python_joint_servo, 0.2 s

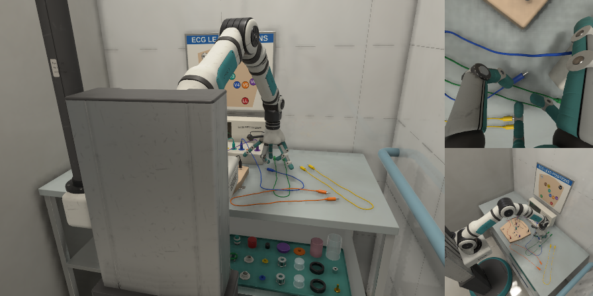R joints 15 52 83 0 45 11, 655 -161 45, 0 0 -100, 90 -44 0, 40, tips 0 -28 133, 113 -37 129, 17 23 133, -17 23 133, -113 -37 129. Torso joints 753. Base. Camera -580 -251 570, 91 23 -35, 23 -97 -3
arm.servo_j([0.267, 0.904, 1.456, 0.007, 0.778, 0.184])
arm.gripper.move(0.040)
arm.move_thumb(0.000, -0.028, 0.133)
arm.move_index(0.113, -0.037, 0.129)
arm.move_middle(0.017, 0.023, 0.133)
arm.move_ring(-0.017, 0.023, 0.133)
arm.move_little(-0.113, -0.037, 0.129)
torso.move(0.753)
base.move(0.000, 0.000, 0.000)

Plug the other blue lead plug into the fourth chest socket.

arm.servo_j([0.267, 0.934, 1.451, 0.006, 0.754, 0.181])
arm.gripper.move(0.035)
arm.move_thumb(0.000, -0.024, 0.133)
arm.move_middle(0.014, 0.020, 0.133)
arm.move_ring(-0.014, 0.020, 0.133)
arm.move_little(-0.112, -0.036, 0.129)
